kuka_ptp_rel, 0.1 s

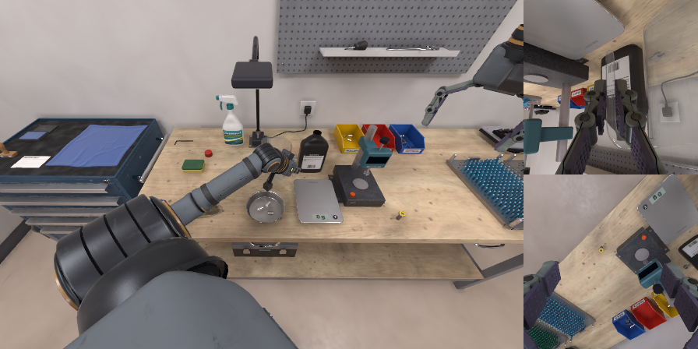R joints 110 -22 3 8 -112 24, 608 19 451, -1 0 -100, 0 100 0, 106. L joints 0 39 113 28 -64 19, 571 351 149, 71 3 -71, -4 100 0, 9. Torso joints 845. Camera 111 60 680, 48 49 -73, 71 -70 0

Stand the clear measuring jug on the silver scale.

R: GRIP(106.0)
L: PTP_REL {A1 0.85, A2 -3.85, A3 0.26, A4 -1.90, A5 -1.60, A6 -2.72}
L: GRIP(0.0)
